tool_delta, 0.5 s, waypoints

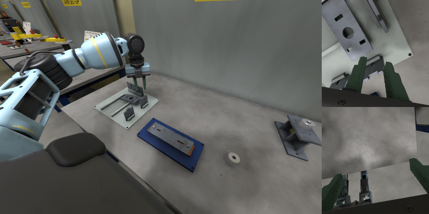R 386 132 -40, 0 100 0, 83 0 -56, 110. L -108 309 499, 1 100 0, 98 -1 22, 30. Base. Head 34 42. Camera 417, 0 67 74, 100 0 0

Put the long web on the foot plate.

R500500500 L580476493500501423500 B500500500
